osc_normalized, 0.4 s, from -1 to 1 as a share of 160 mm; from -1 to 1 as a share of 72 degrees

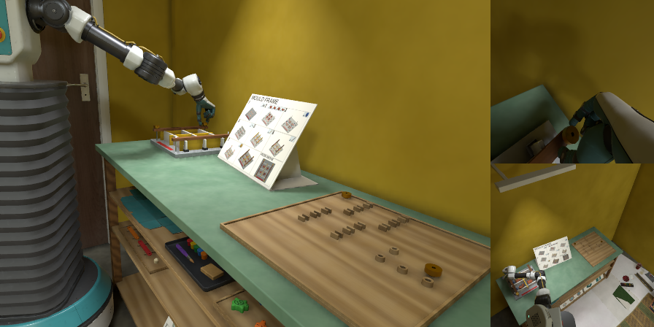R 385 -688 875, -1 0 -100, 76 -65 0, 21, tips 15 22 124, 15 72 125, 7 44 74, -10 40 65, -22 39 57. Base. Camera -1259 -631 1126, 95 -16 -27, -15 -99 5

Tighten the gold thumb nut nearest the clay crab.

[-0.001, -0.005, -0.005, 0.002, 0.006, 0.340, 0.57, 0.000, 0.000, 0.000, 0.000, 0.000, 0.000, 0.000, 0.000, 0.000, 0.000, 0.000, 0.000, 0.005, 0.000, 0.010, 0.000, 0.000, 0.000]
